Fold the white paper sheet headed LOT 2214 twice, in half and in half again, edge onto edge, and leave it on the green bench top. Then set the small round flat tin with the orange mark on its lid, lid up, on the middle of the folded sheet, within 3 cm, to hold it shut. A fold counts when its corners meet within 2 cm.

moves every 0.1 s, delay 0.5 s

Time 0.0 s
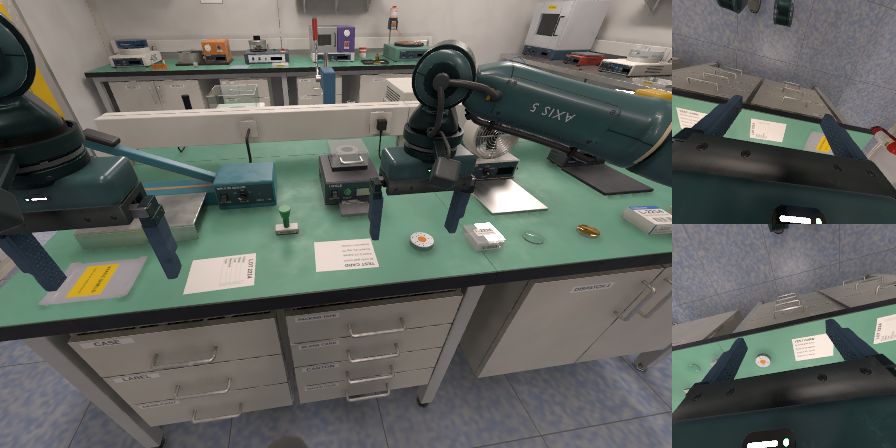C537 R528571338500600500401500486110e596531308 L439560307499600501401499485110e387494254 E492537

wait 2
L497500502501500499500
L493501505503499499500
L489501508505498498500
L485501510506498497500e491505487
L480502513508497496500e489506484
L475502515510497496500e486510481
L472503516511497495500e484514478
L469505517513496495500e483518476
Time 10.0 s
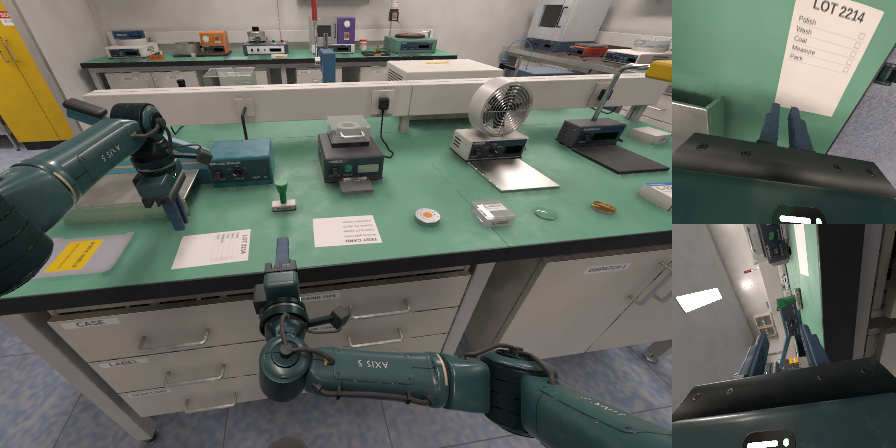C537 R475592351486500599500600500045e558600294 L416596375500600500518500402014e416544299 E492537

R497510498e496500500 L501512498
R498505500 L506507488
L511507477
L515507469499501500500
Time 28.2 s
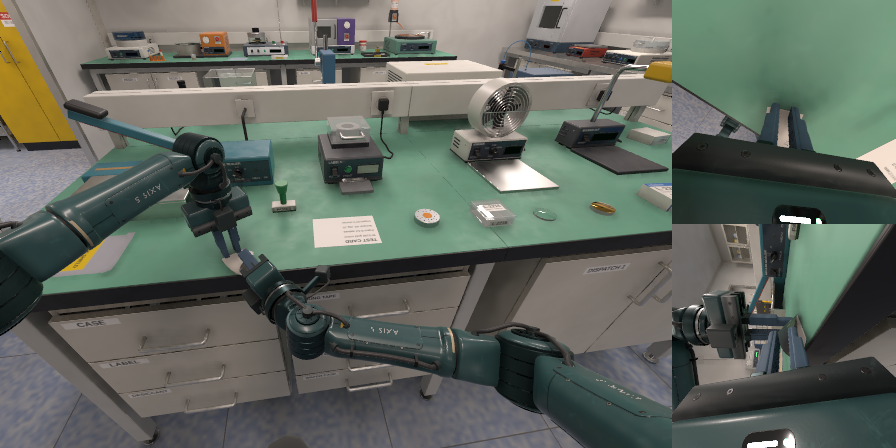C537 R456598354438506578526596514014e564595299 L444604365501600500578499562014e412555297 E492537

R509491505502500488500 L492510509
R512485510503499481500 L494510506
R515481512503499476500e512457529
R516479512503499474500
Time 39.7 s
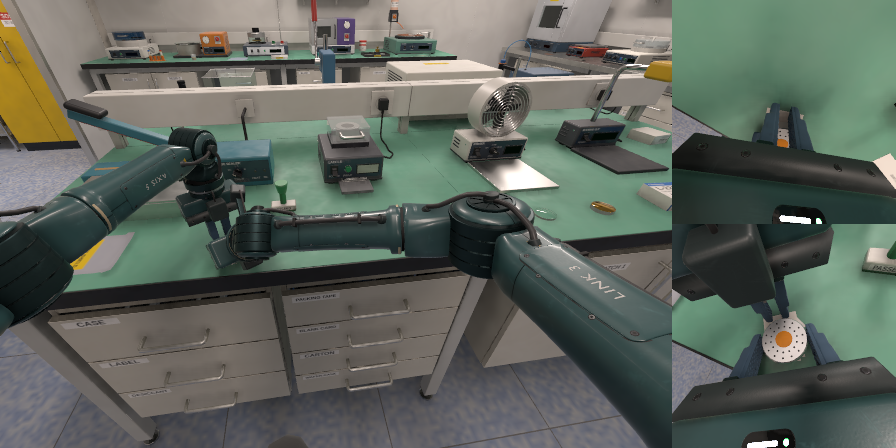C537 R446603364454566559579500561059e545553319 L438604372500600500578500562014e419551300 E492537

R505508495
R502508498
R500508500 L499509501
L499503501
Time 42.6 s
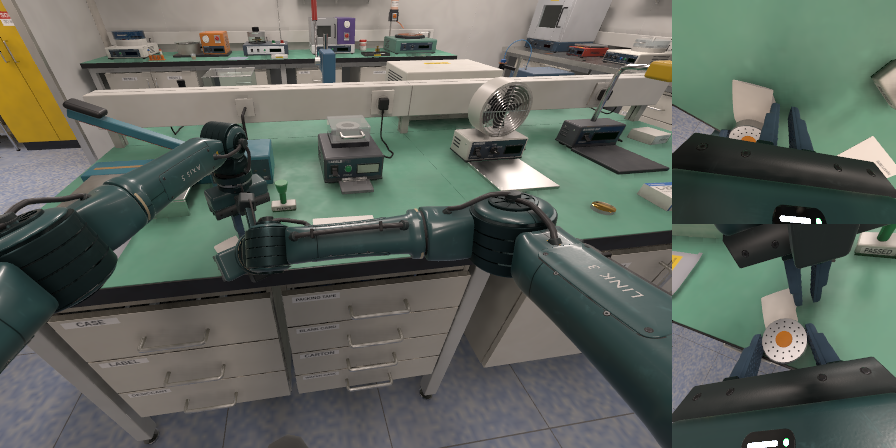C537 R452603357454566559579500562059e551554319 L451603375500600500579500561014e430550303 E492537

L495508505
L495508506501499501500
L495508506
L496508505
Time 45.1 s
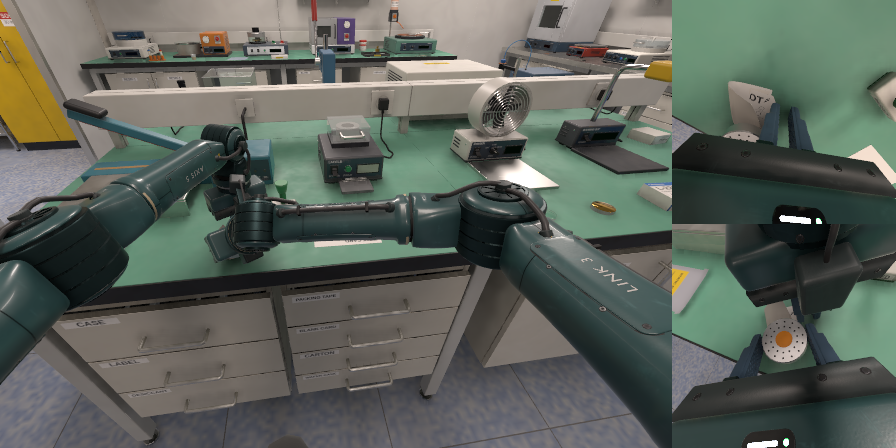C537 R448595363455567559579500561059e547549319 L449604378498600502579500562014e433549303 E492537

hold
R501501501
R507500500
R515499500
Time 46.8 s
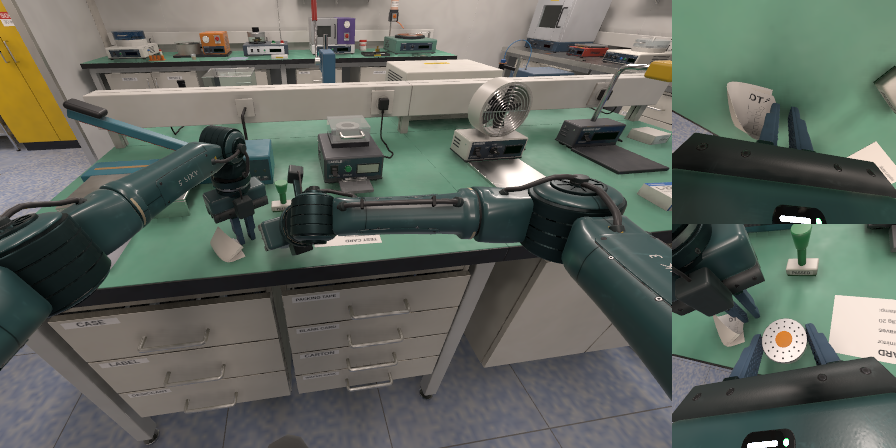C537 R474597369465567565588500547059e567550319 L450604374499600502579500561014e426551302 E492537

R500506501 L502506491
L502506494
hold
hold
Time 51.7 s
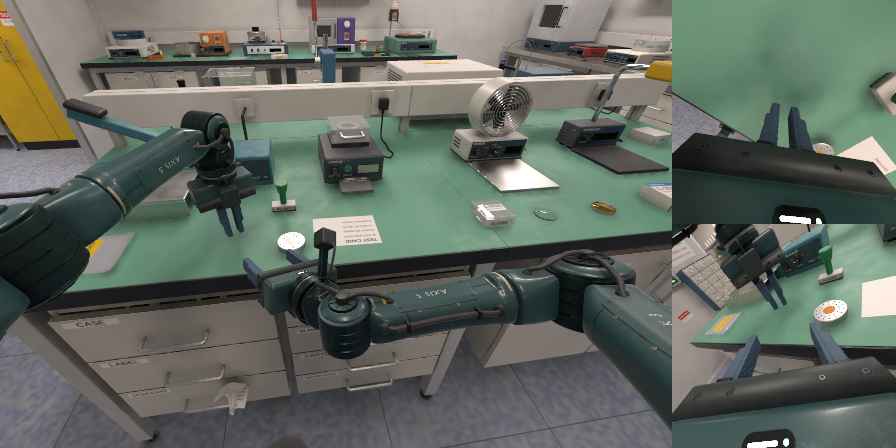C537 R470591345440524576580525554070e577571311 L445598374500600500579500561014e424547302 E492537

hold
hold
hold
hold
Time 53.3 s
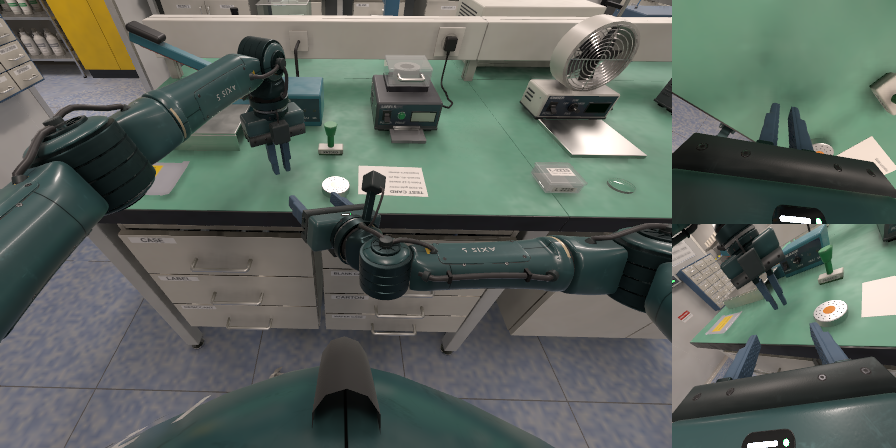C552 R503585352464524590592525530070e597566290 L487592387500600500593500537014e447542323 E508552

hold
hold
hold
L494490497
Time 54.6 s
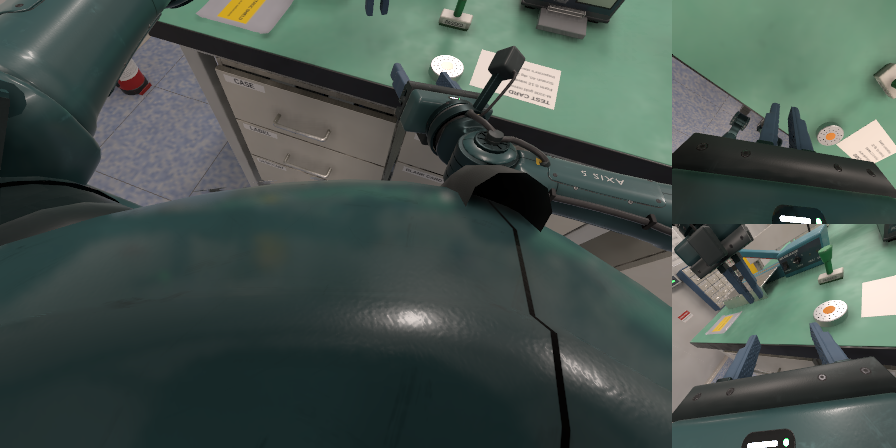C566 R532582351487524596597525507070e608562268 L512574382501600503600499508014e450536340 E522566

L458491472506512499500
L458491472505512499500
L459491472505512500500
L460491472505512500500
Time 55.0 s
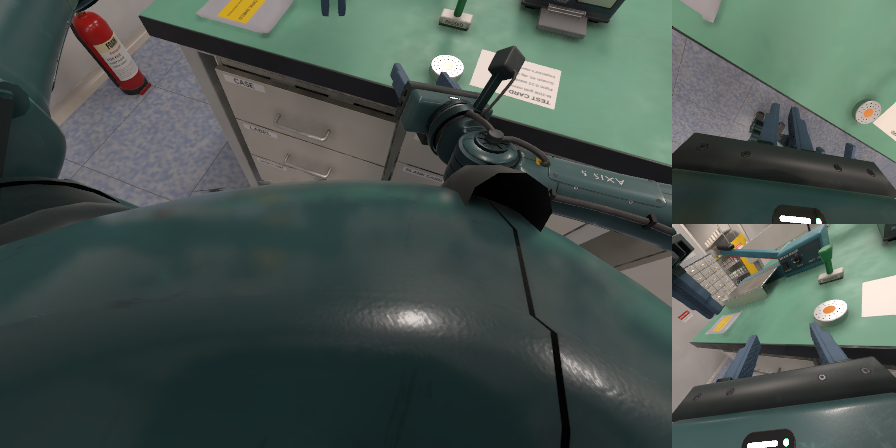C566 R532582351487524596597525507070e608562268 L494570370503599512600498491014e425535337 E522566

L468493478504510500500
L478496486503507500500
L489499493
hold
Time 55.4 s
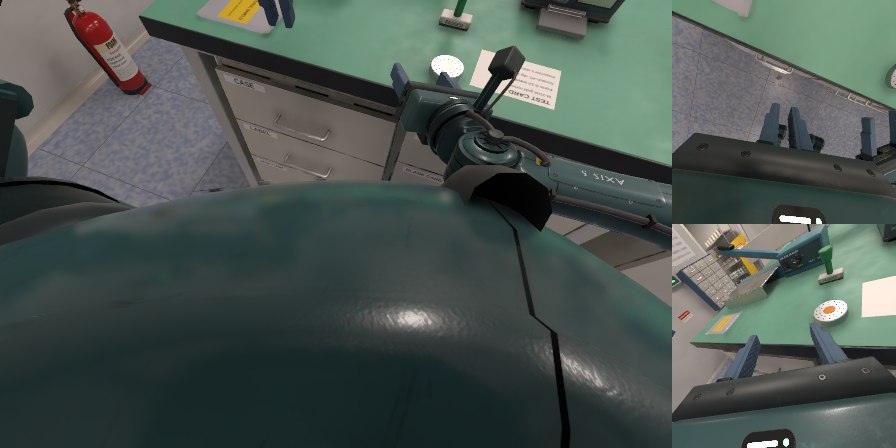C566 R532582351487524596597525507070e608562268 L474565356508597521595499470014e403535326 E522566

hold
hold
hold
E499498
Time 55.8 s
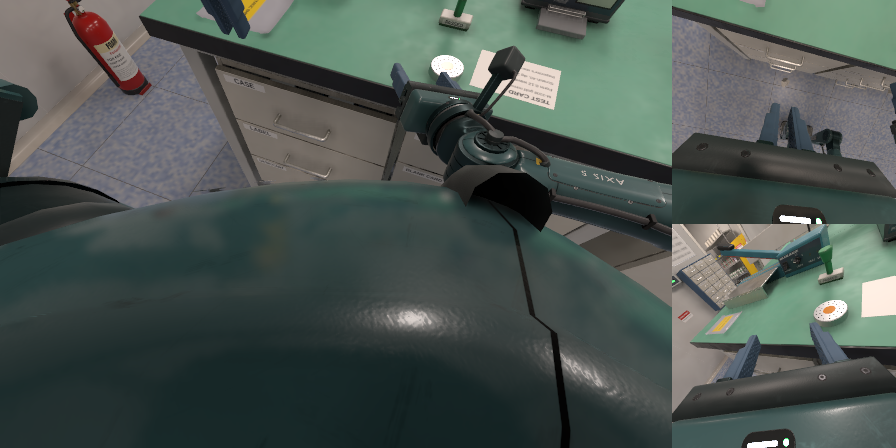C566 R532582351487524596597525507070e608562268 L465563351510596524593500462014e392533316 E522566

E495482
E488453
E481424
E477407
E478412
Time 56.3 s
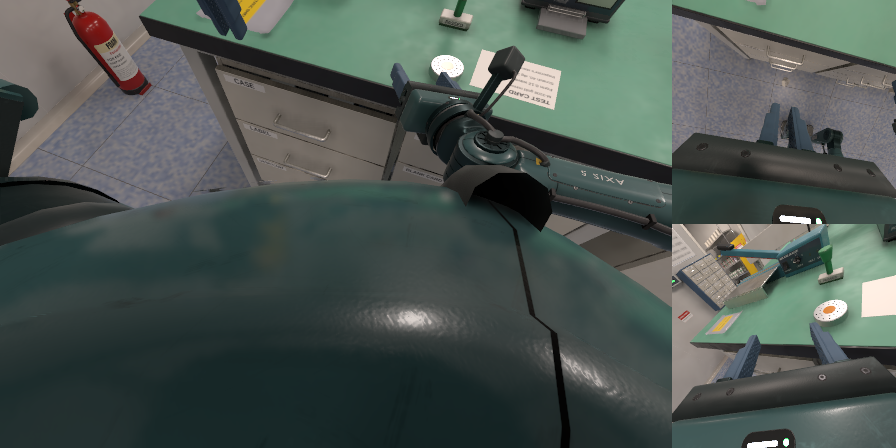C566 R531582351487524596597525507070e608562268 L465564351510597524593500463014e392533315 E522566

E484437
hold
hold
hold
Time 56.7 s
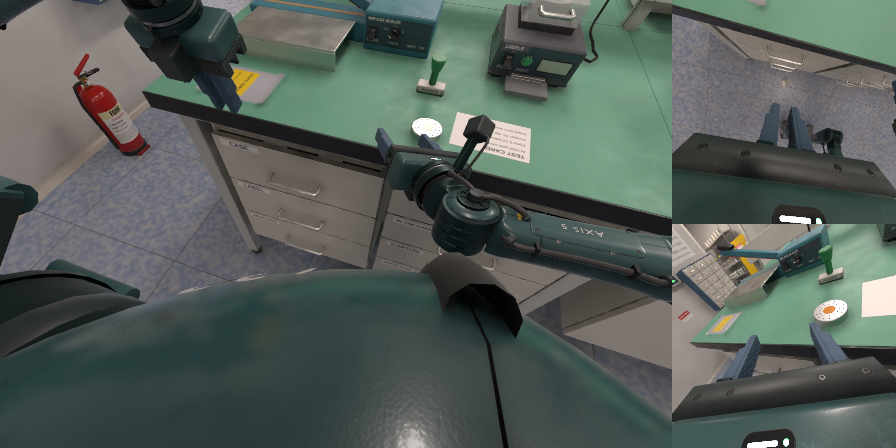C551 R524586349480524595596525513070e605566271 L458568344508597524595500469014e387538304 E518551

hold
hold
hold
R507499493500501499474 L501511499498501499530
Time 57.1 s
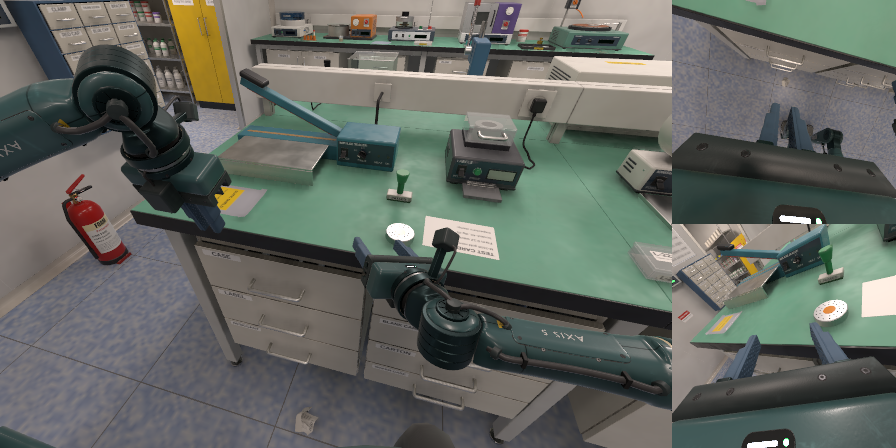C538 R517590347475524594595525519070e603570274 L452572339507597525597500474014e383542295 E515538

R514497486499501498500 L502522499496501498500
R521496478498501498500 L503529499494502497500
R525494474497502497500 L503533499494502496500
R527494472497502496500 L503537498493501496500
R528494471498502496500 L504540498492501496500
R528495471497502497500e523486476 L505544498492501495500
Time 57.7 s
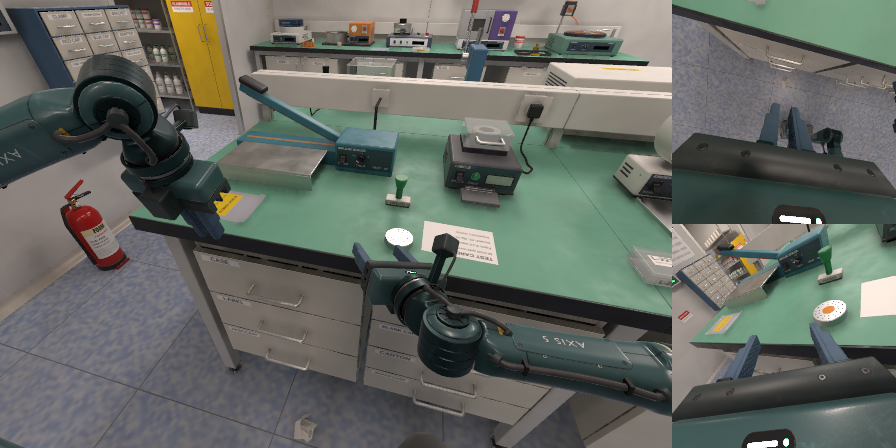C538 R520590344476525594595524518061e606570272 L452577338508597522596498473023e383543294 E515538

R527494473497502497500 L505548497493501494500
R521495479498502497500 L505550497493500494500e501508500
R514497486 L506551498494499494500e503510502
R507499493499501499500 L506554498495499494500
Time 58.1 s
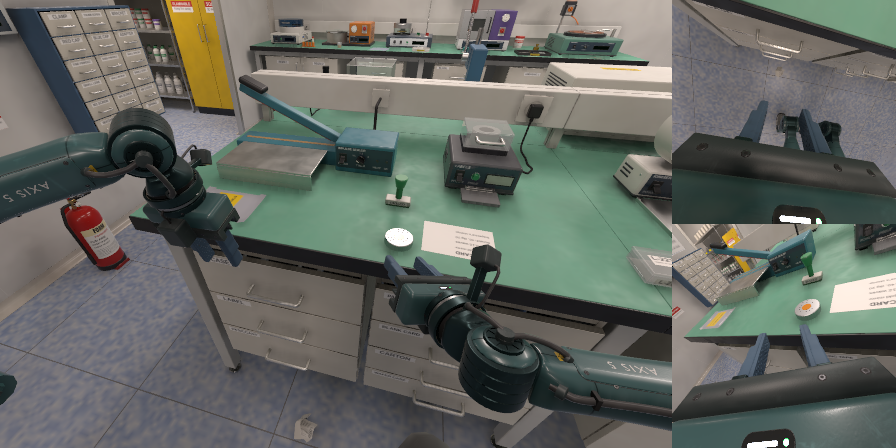C538 R530587334479530593597520515044e616566263 L453591338514598512596490472044e382547293 E515538

R502499498 L506557497495499494500
L505557498496498494500
L506557497498498494500
L506559497499497495500
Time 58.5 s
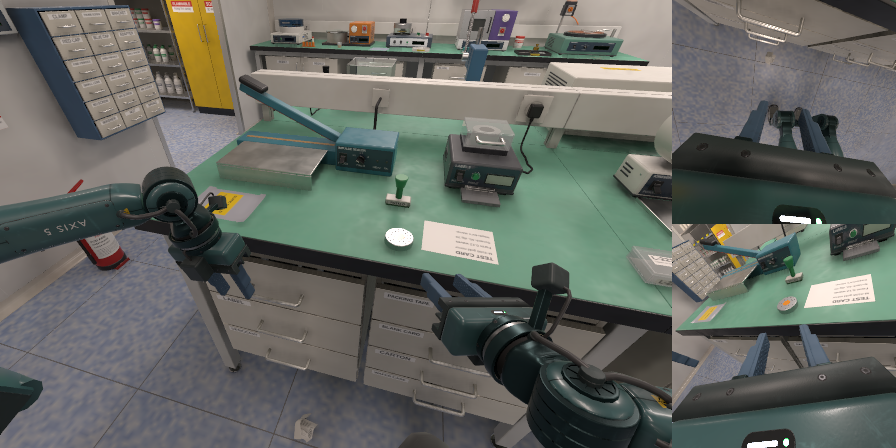C538 R541585323483534593598517512044e623561254 L455612337522598501594479473044e383552293 E515538

L506558498501497495500
L505558497502497496500
L505556497503497497500
L506554498504497497500
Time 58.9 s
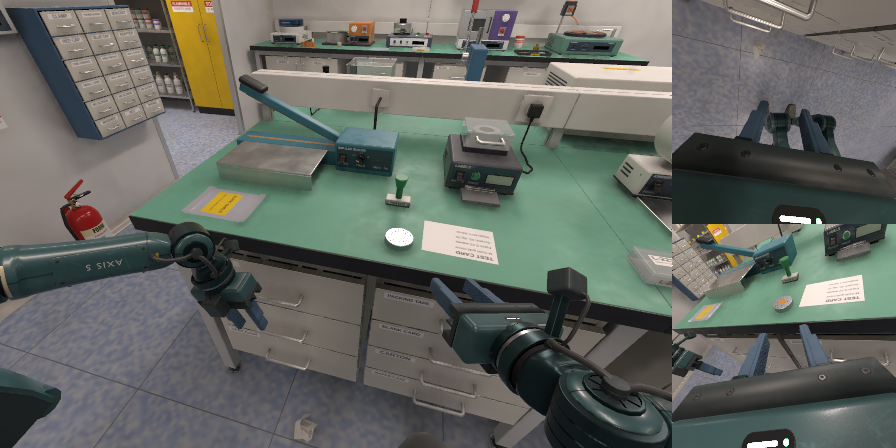C538 R542584322484535592598516511044e624560253 L458638335531595494592469477044e386561295 E515538

L505554497504497498500e519527500
L504551497505497499500e521526499
L505549498506496499500e522528496
L504546498506496500500
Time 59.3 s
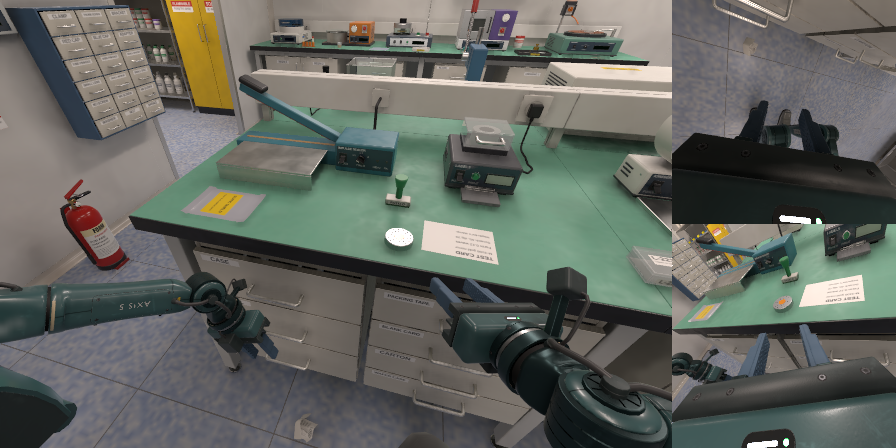C538 R542584322484535592598516511044e624560253 L461667334538593497590462480044e392574295 E515538

L504543498505497501500
R500500500 L504538499505498502500
L503534499506498503500
L502529499505498503500
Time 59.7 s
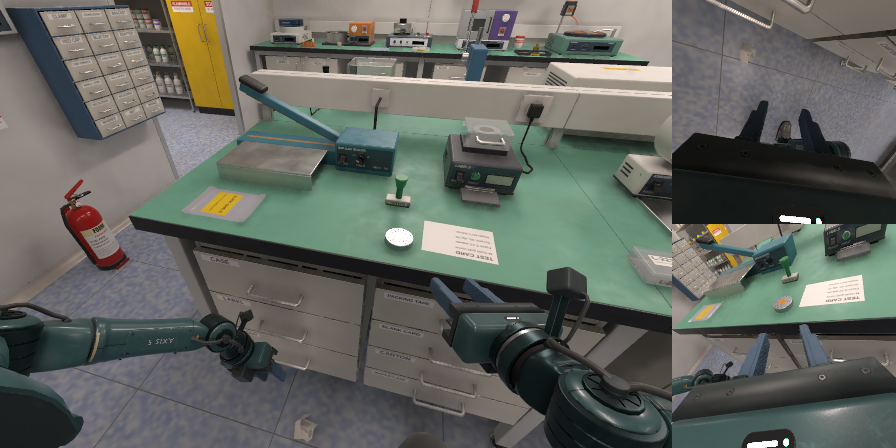C538 R542585322484535592598516511044e624560253 L463687333540591504590461481044e402586294 E515538

L502524498504498502500
L501513500
L500505500501499501500
hold
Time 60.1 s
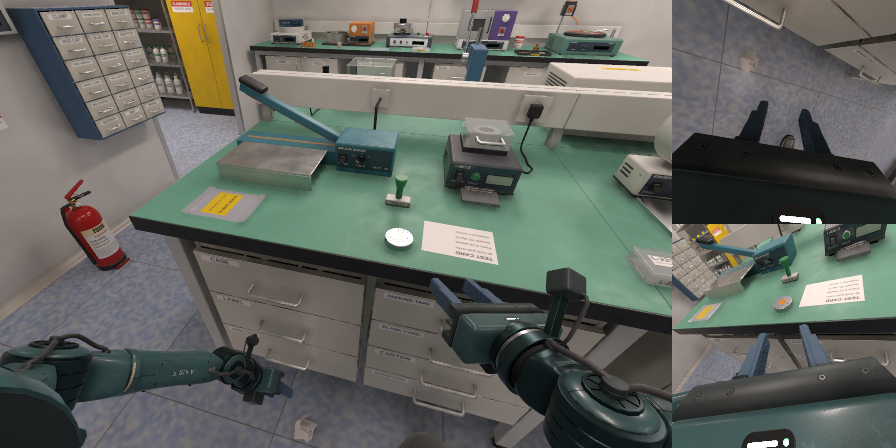C538 R542585322484535592598516511044e624560253 L465705332538591513591464481044e412597291 E515538

hold
hold
hold
hold
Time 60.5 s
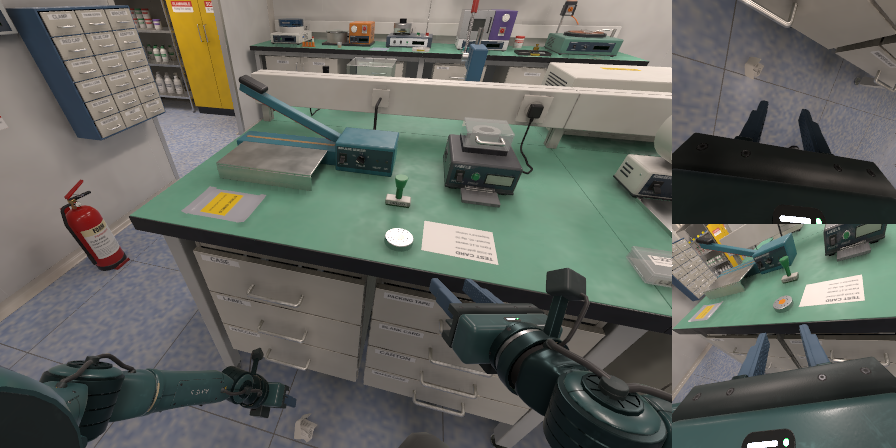C538 R542585322484535592598516511044e624560253 L465714331536591518593467482044e418601289 E515538

R500499500
hold
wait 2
R500501500 L500501500
R500504500e500504499 L500503500e500503501
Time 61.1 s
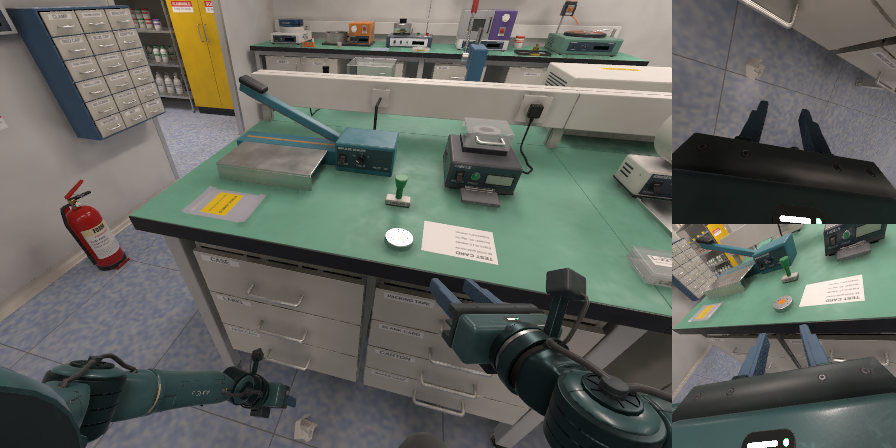C538 R542585322484535592598516511044e624560253 L465714331535592519593468482044e418601290 E515538

R500508500e500508499 L500507500e499507501
R500511500e501511500 L500511500e499512500
R500514500e501514500 L500515500e499515500
R500518500e500518500 L500519500e500519500
R500522500e500521499 L499522501e501522500
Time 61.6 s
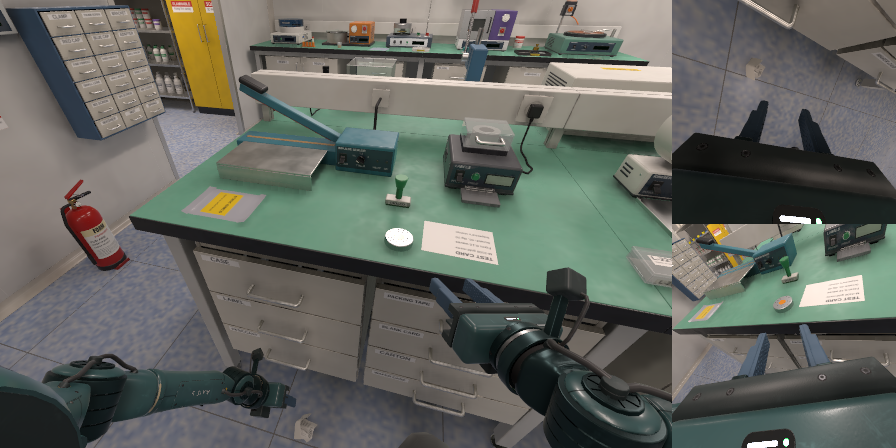C538 R542585322484535592598516511044e624560253 L465714331535592519593468482044e418601290 E515538

R500525500e500523499 L500525500e504524498
R500525500e500523499 L500525500e505524498
R500522500e500522499 L500523500e503522499
R500520500e500521499 L500520501e500520500
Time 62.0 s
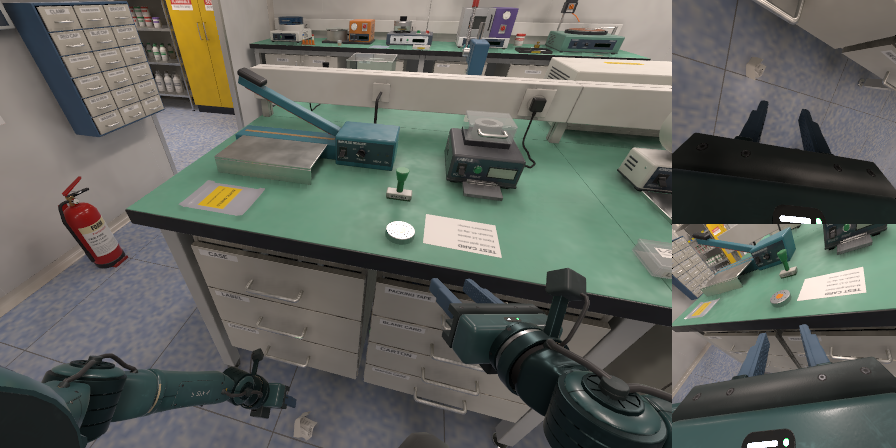C538 R542585322484535592598516511044e624560253 L465714331535592519593468482044e418601290 E515538

R500520500e500520500 L500520500e500520500
R500520500e500519500 L499520500e500520500
R500519500e500519500 L500519500e500519500
R500518500e500519500 L500518500e499519500
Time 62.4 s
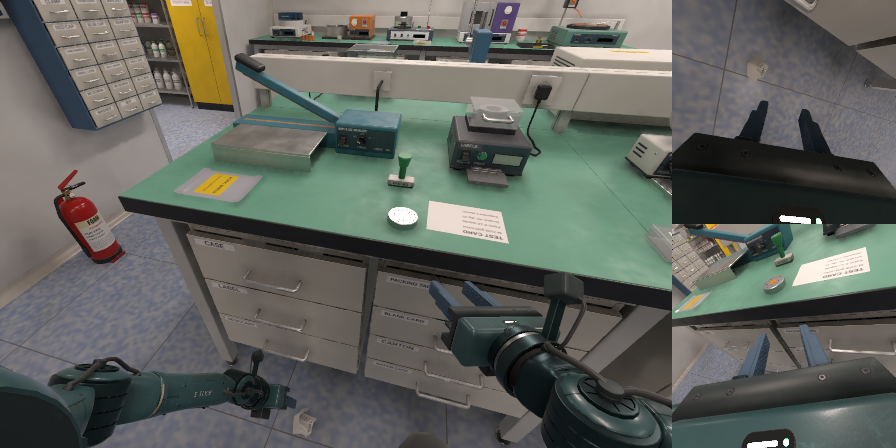C538 R542586322484534592598516511044e624560253 L465715331535592519593468482044e420601289 E515538

R500518500e500518500 L500518500e499519501
R500520500e500519500 L500520500e501520500
R500520499e500520500 L500520501e501520500
R500520499e500520500 L500520500e499520500
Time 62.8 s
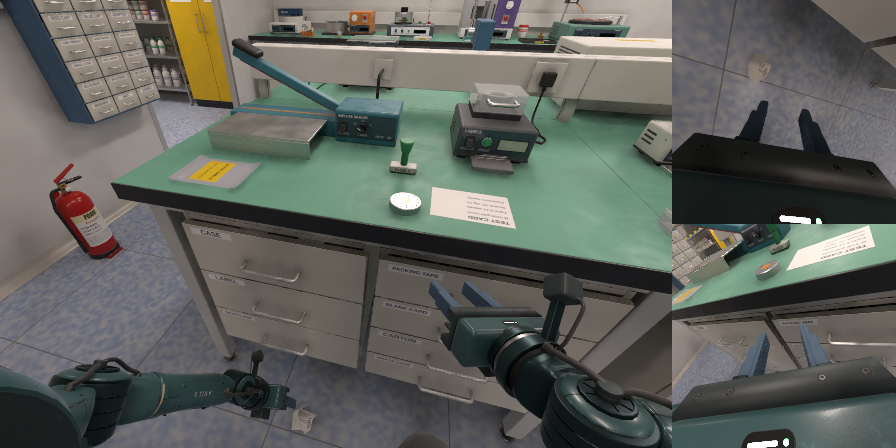C538 R542586322484534592598516511044e624561253 L465715331535592519593468482044e420602289 E515538

R500520500e500520500 L500520500e500520500
R500520500e500520500 L500520500e501520500
R500519500e500519500 L500520500e500519500
R500519500e500519500 L500519500e499519501
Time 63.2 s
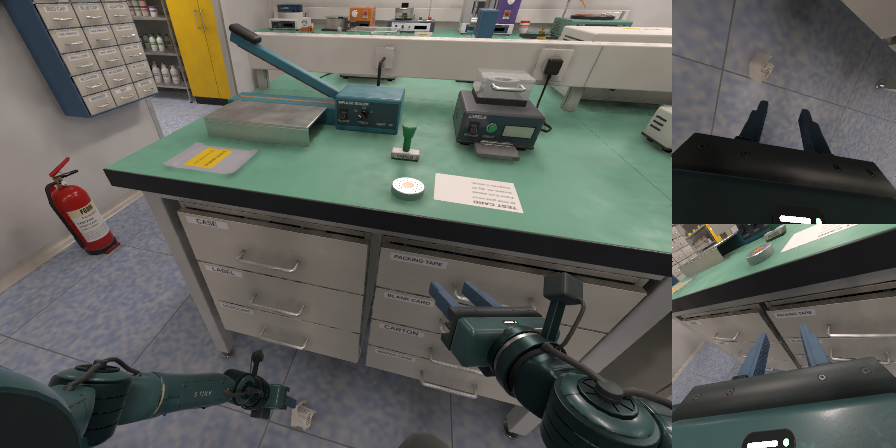C538 R542586322484535592598516511044e624561253 L465715331535592519593468482044e420602289 E515538

R500519500e500519500 L500518501e498519501
R500520500e500521500 L500520500e499520500
R500521500e500521500 L500522500e501521499
R500520500e500520500 L500520500e500520500
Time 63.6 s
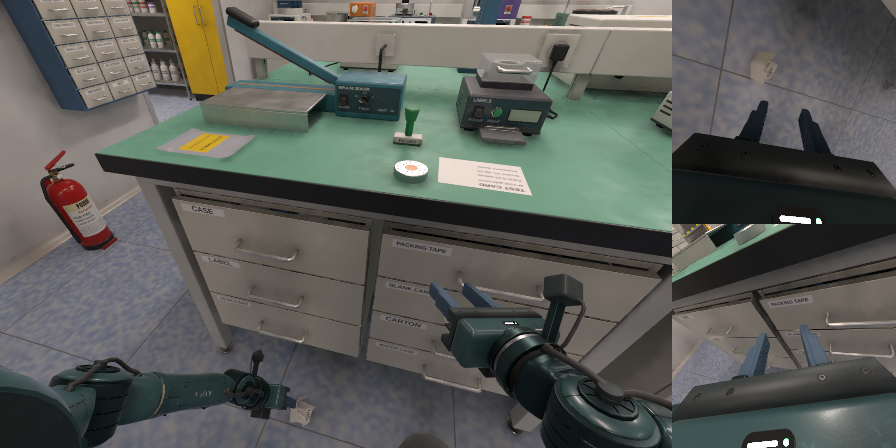C538 R542586322484534593598516511044e624561253 L465716331535592519593468482044e420602289 E515538

R500520500e500520500 L500519500e499520500
R500519500e500520500 L500519500e500519500
R500520500e500519500 L500520500e501520500
R500519500e500519500 L500520500e500519500
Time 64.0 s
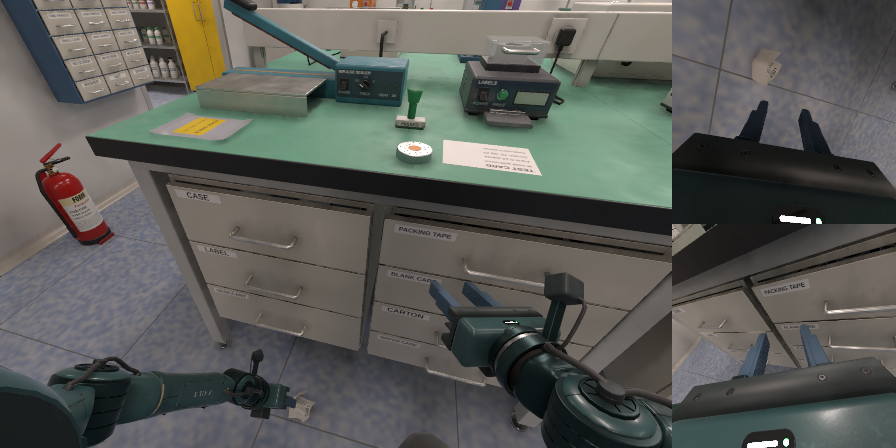C538 R542586322484535592598516511044e624561253 L465715331535592519593468482044e420602289 E515538

R500519500e500520500 L500520500e500520500
R500519500e500520500 L500519500e499519500
R500520500e500520500 L500520500e500520500
R500521500e500520500 L500520500e500520500
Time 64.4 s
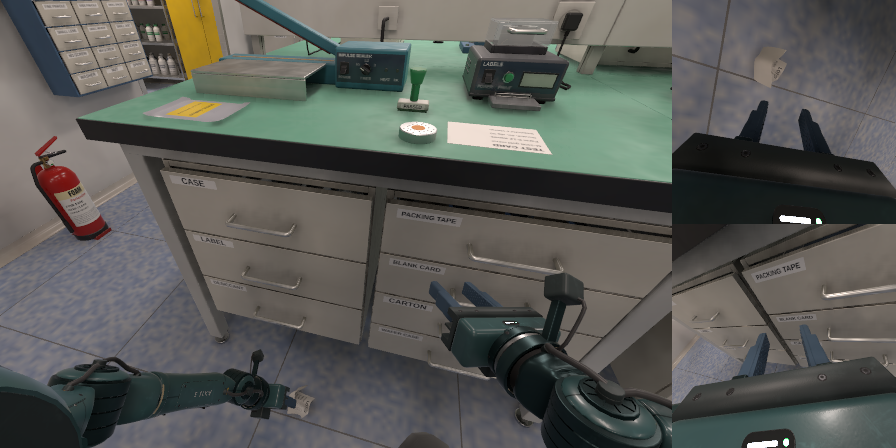C538 R542586322484535592598516511044e624561253 L465715331535592519593468482044e420602289 E515538

R500520500e500519500 L500519500e500520500
R500518500e500518500 L499518500e498518501
R500515500e501517501 L500515500e495516503
R500510500e501513501 L500511501e494512503
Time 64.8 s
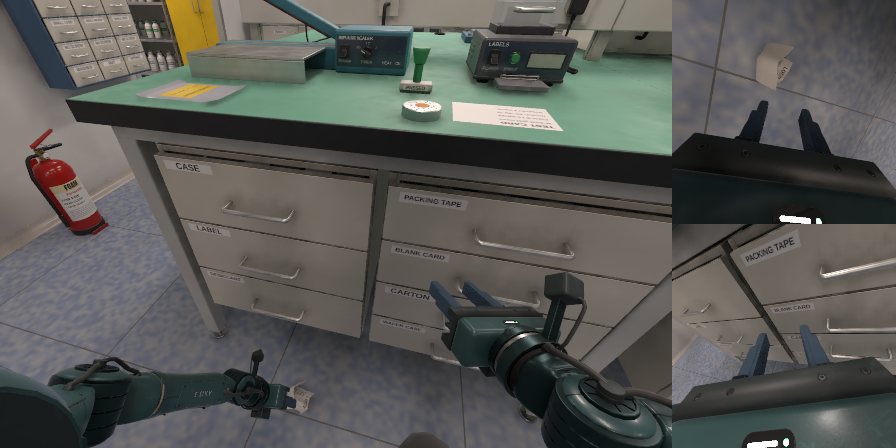C538 R542586322484535592598516511044e624561253 L465715331535592519593468482044e419602289 E515538

R500506500 L499507500e497507501
hold
hold
hold
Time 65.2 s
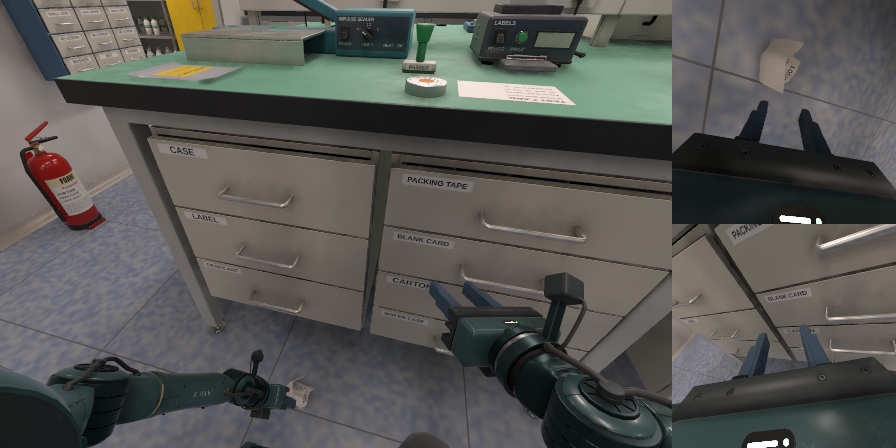C538 R542585322484535592598516511044e624561253 L465714331535592519593468482044e418601289 E515538

hold
hold
L501501503501500500500
L502503507502500501500
L503506511504500502500
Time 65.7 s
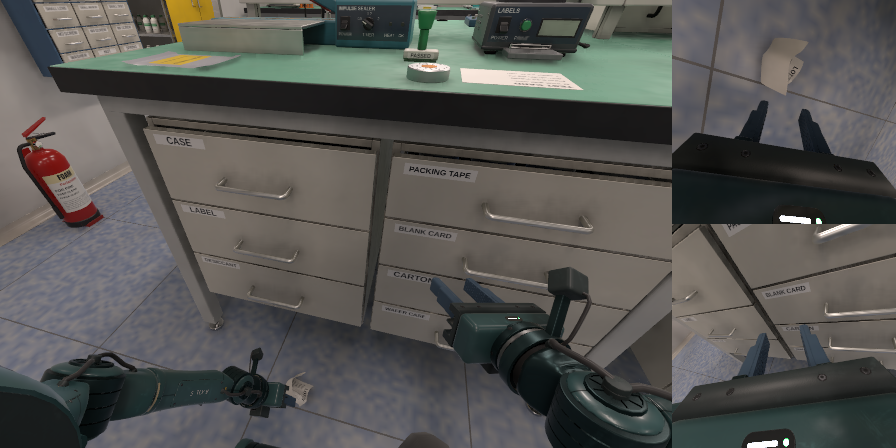C538 R542584322484535592598516511044e624560253 L465714331535592519593468482044e418601290 E515538

L502509514505499503500
L502513513504499504500
L501515512504498506500
L500514508503498506500
L500511506502498505500
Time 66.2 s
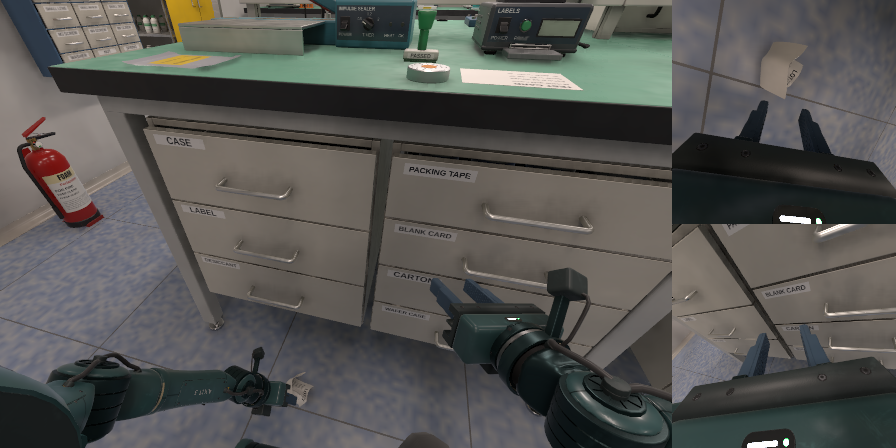C538 R542584322484535592598516511044e624560253 L466715334534591522593470481044e421602290 E515538

L500509503501498504500
L501505502501499502500
L500502501501499501500
hold
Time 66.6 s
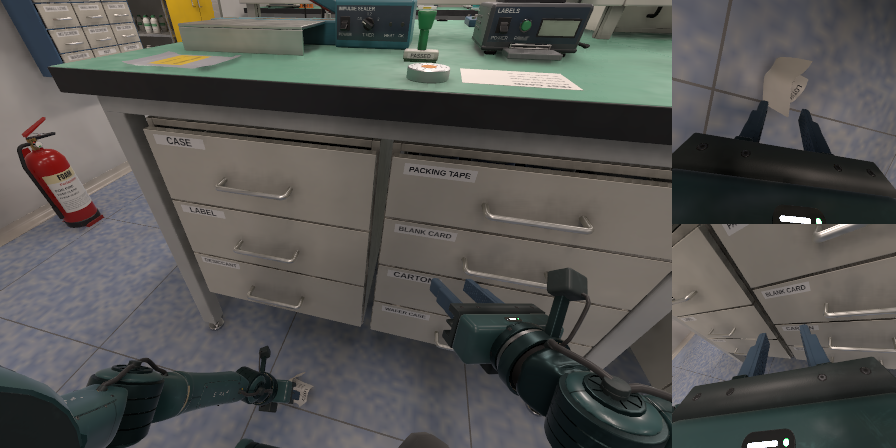C538 R542584322484535592598516511044e624560253 L466720339527592528596478482044e432606290 E515538

L500500501
hold
hold
L502504497501499500460
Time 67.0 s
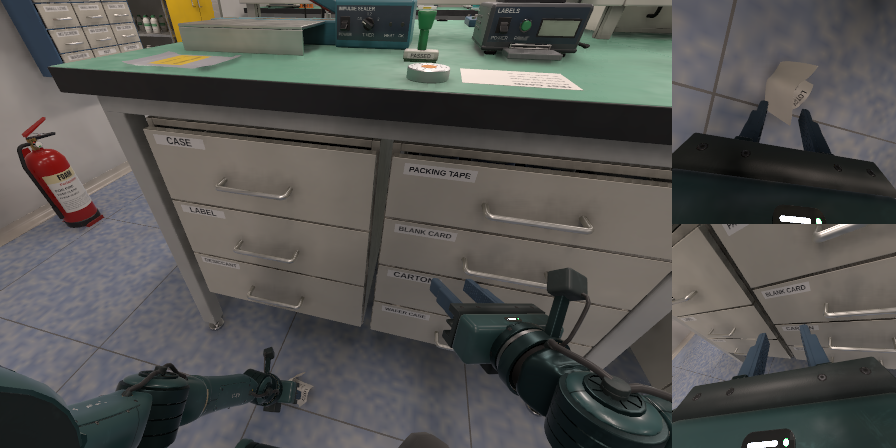C538 R542584322484535592598516511044e624560253 L467723340523593530597482483044e438607289 E515538

L504508495501497501460
L503506496501498501460
hold
L499500500500500500500
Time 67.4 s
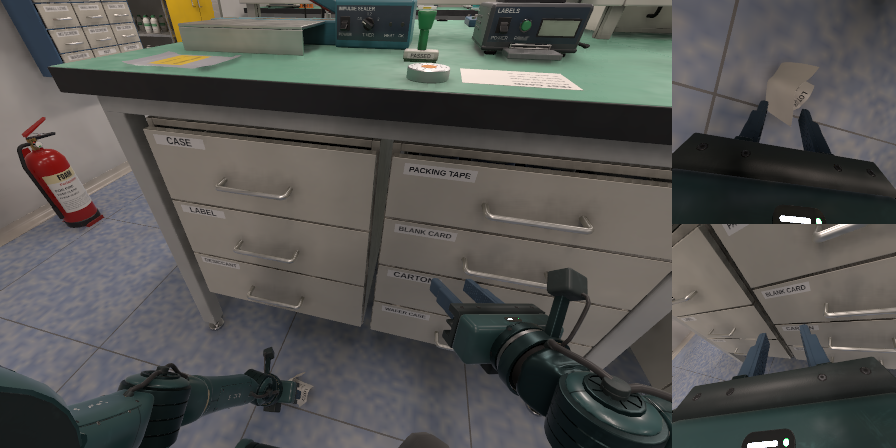C538 R542584322484535592598516511044e624560253 L467723340522593530597482484044e438607289 E515538

hold
hold
hold
hold
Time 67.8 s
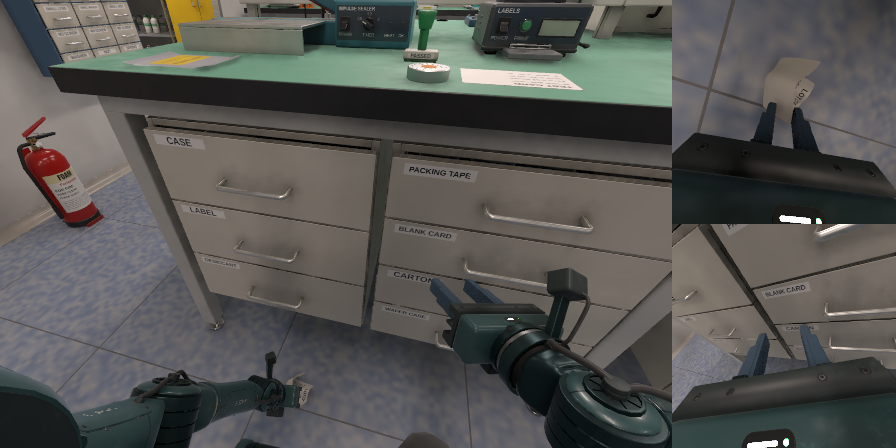C538 R542585322484535592598516511044e624560253 L468725339521592532597483486013e443609287 E515538

hold
L499497499498501498500
L499492498495502497500
L498485495494503495500
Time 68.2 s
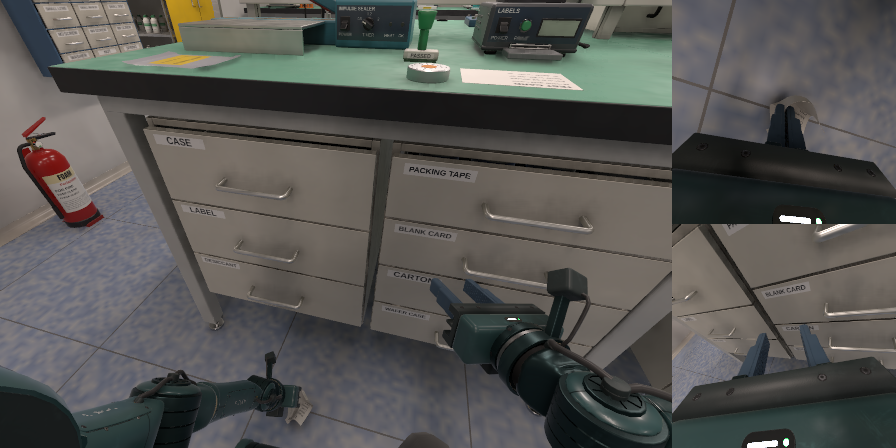C538 R542585322484535592598516511044e624560253 L468725339521592532597483486001e442608287 E515538

L498478493494505493500
L496471491494506493500
L496467490494506494500
L496468489495506494500
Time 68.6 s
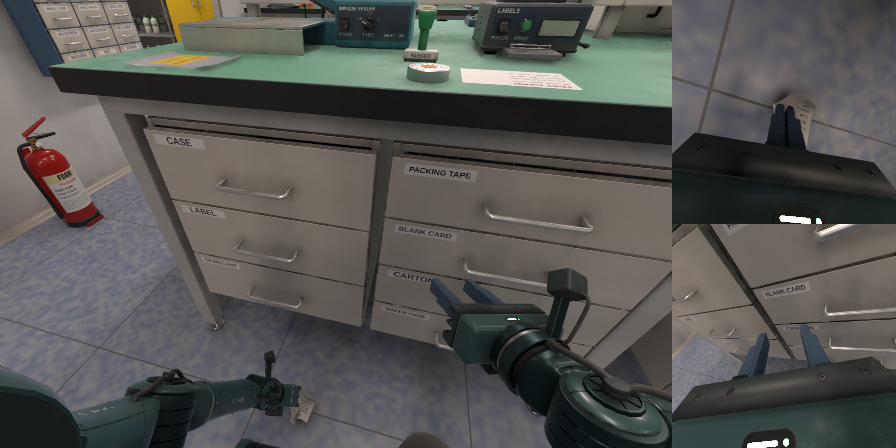C538 R542585322484535592598516511044e624560253 L467723339523593528597480485001e438607288 E515538

L497470489496505495500
L498476492497504497500
L499484495498503498500
L500492497
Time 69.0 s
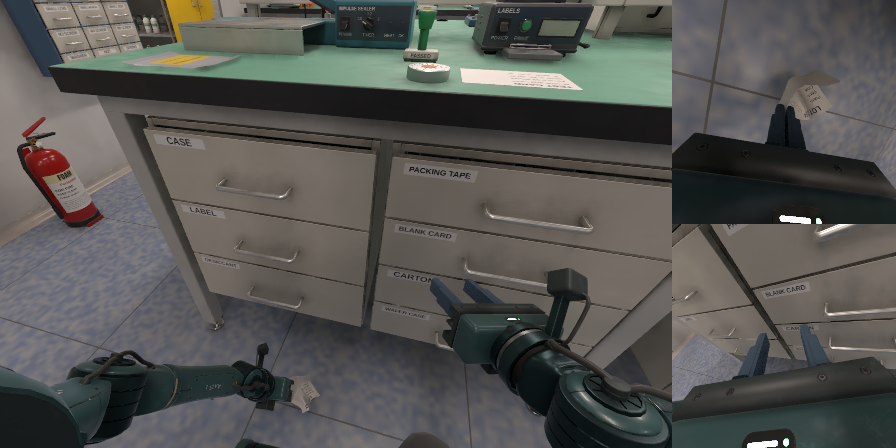C538 R542585322484534593598516511044e624560253 L465710334535592516593469479001e419600292 E515538

hold
hold
hold
hold
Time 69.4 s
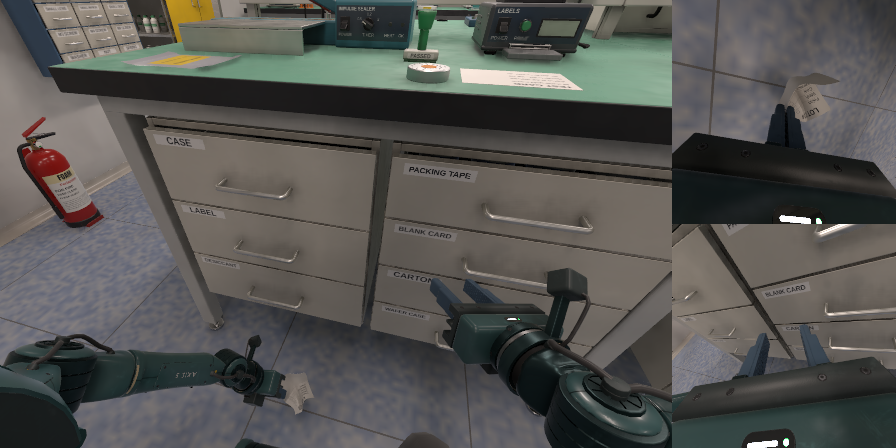C538 R542585322484535592598516511044e624560253 L464702331539591511590464476001e408593293 E515538

hold
hold
hold
hold
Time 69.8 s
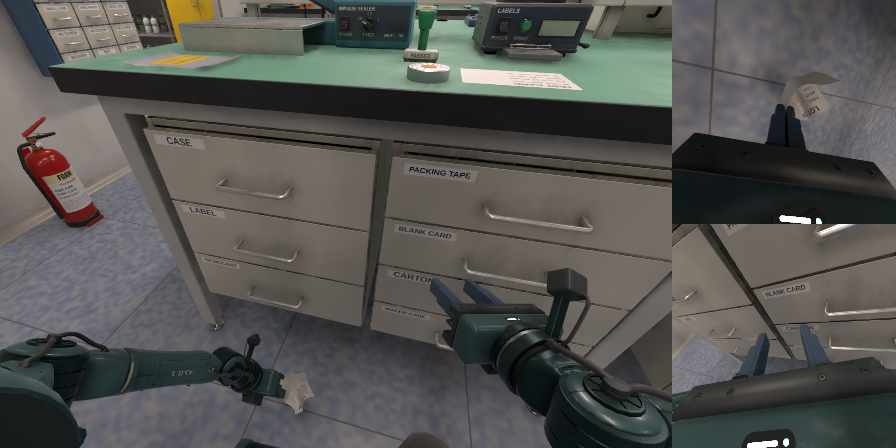C538 R542585322484535592598516511044e624560253 L464701331539591511590464476001e408593293 E515538

R500499500 L500499499
R500496500e500496500 L500496499e500495501
R500492500e500492500 L500492500e500491501
R500489500e500488499 L500488501e500488501
R500485500e500485499 L500485500e500485500
R500481500e500482500 L500481500e500481500
R500479500e500479500 L500478500e499479500
R500476500e500477501 L500475500e497477501
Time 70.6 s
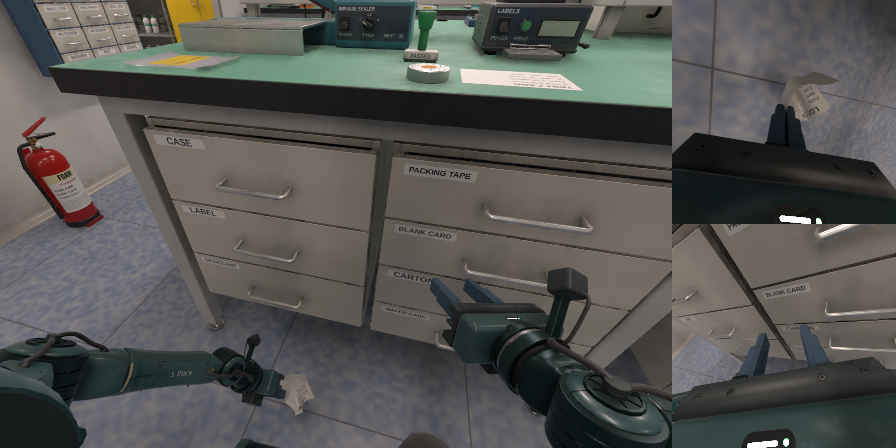C538 R542584322484534593598516511044e624560253 L464701331539591511590464476001e408592293 E515538

R500475500e501477501 L500475500e497477501
R500478500e500479500 L500478500e499479500
R500480500e500480500 L500479500e500479500
R500480500e500479500 L501480499e500479500
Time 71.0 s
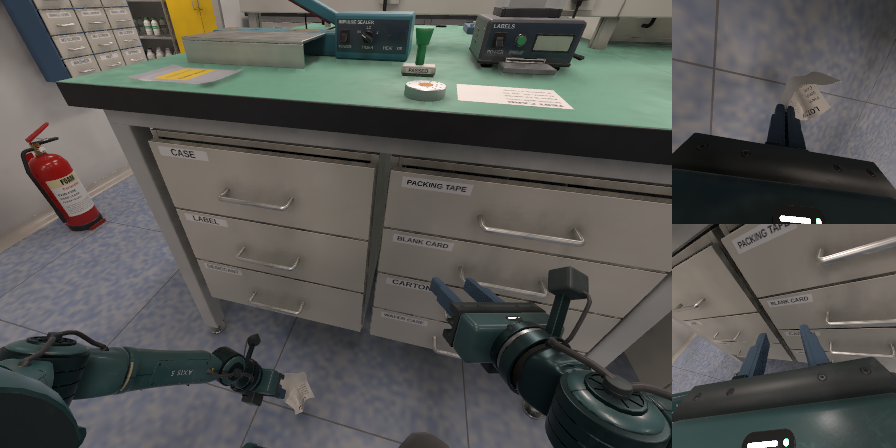C538 R542584322484535592598516511044e624559253 L464701331539591511590464476001e407591293 E515538

R500480500e500480500 L500481500e501480500
R500481500e500480499 L501481500e501481500
R500480500e500480500 L500479500e499480500
R500480500e500480500 L500480500e499480500
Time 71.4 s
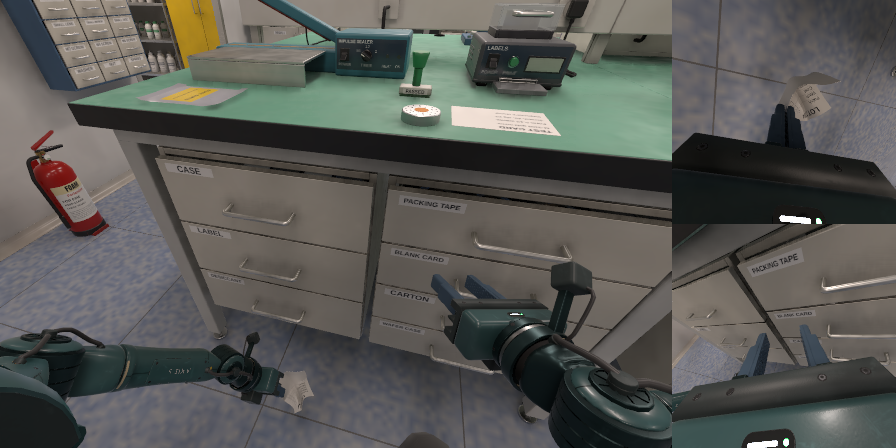C538 R542583322484535592598516511044e624558253 L464699331539591511590464476001e406590293 E515538

R500480500e500481500 L500481500e500481500
R500481500e500482500 L501481500e500481500
R500482500e500481500 L500481500e500481500
R500482500e500481500 L500481500e500481499
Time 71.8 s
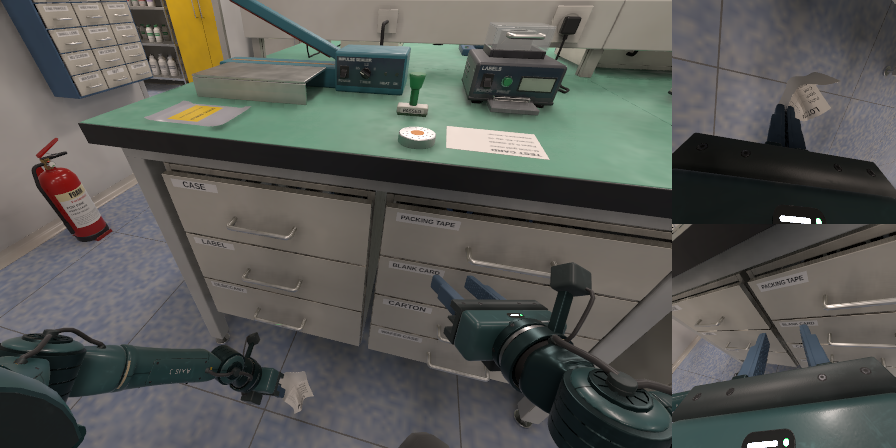C538 R542583322484535592598516511044e624558253 L464699331539591511590464476001e406590293 E515538

R500481500e500481500 L500482499e501481499
R500479500e500480500 L500480499e500480500
R500480500e500480500 L500479500e500479500
R500479500e500479500 L500479501e500479500
